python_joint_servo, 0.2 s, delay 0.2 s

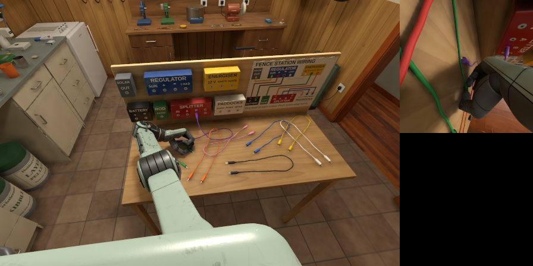R joints -110 59 14 -57 -95 49, 56 623 6, 60 -51 -62, 65 76 1, 4, tips 22 40 129, 24 73 131, 8 52 90, -13 48 79. Torso joints 624. Base. Head 83 48. Camera 39 78 743, 8 66 -74, 99 -12 0
arm.servo_j([-1.919, 1.023, 0.245, -0.993, -1.665, 0.858])
arm.gripper.move(0.004)
arm.move_thumb(0.022, 0.040, 0.129)
arm.move_index(0.024, 0.073, 0.131)
arm.move_middle(0.008, 0.052, 0.090)
arm.move_ring(-0.013, 0.048, 0.079)
torso.move(0.624)
base.move(0.000, 0.000, 0.000)
head.move(1.452, 0.838)

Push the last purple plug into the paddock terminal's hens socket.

arm.servo_j([-1.919, 0.933, 0.470, -1.005, -1.741, 0.735])
arm.gripper.move(0.000)
arm.move_thumb(0.022, 0.040, 0.128)
arm.move_index(0.025, 0.069, 0.130)
arm.move_middle(0.008, 0.053, 0.090)
arm.move_ring(-0.013, 0.048, 0.080)
